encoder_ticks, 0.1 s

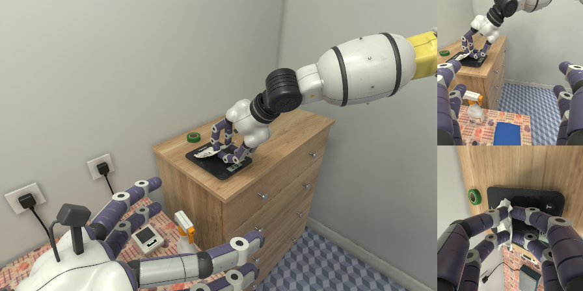R joints -53 141 50 99 -95 45 54, 910 -316 1018, 62 10 -78, -77 -13 -62, 0, tips 30 -12 232, 29 12 231, -29 13 231, -29 -12 232. L joints 97 56 -89 132 -83 16 -86, 570 0 1151, 25 -94 -24, -96 -27 7, 202, tips 29 117 235, 29 -117 234, -29 -116 234, -29 117 235. Torso joints 556. Camera 308 116 1485, 71 -47 -52, -57 -82 -2
1449,3651,2614,3178,966,2557,2658,0,30,-12,232,29,12,231,-29,13,231,-29,-12,232,3147,2691,1035,3544,1099,2234,1074,202,29,117,235,29,-117,234,-29,-116,234,-29,117,235,556

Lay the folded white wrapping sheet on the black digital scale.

1445,3662,2621,3155,1016,2579,2616,0,30,-5,230,29,5,228,-29,5,228,-29,-1,227,3147,2691,1035,3544,1100,2234,1072,202,29,117,235,29,-117,235,-29,-117,234,-29,118,235,556
